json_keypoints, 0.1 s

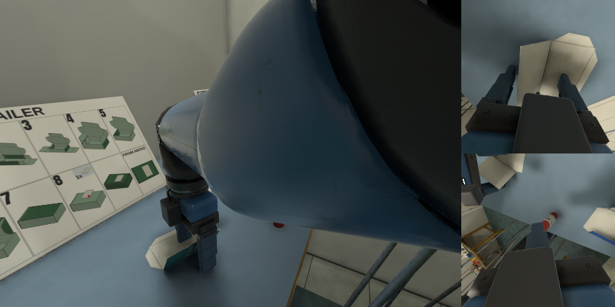R 354 -50 126, -30 46 -84, 46 -70 -55, 0. L 348 150 24, 0 0 -100, 100 -1 0, 76. Base. Camera 70 285 321, 73 -58 -35, -63 -78 -2
{"right": {"points": [390.0, -105.2, 226.2, 349.5, -43.3, 131.2, 358.7, -57.3, 120.2]}, "left": {"points": [348.3, 150.0, 143.7, 396.1, 149.9, 23.7, 300.4, 150.7, 23.7]}, "base": [0.0, 0.0, 0.000]}

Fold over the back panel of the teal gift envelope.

{"right": {"points": [390.1, -105.3, 226.1, 349.3, -43.0, 131.4, 359.1, -57.7, 119.9]}, "left": {"points": [348.1, 151.5, 137.4, 375.4, 150.6, 17.3, 319.7, 151.1, 17.6]}, "base": [-0.1, 0.0, 0.000]}
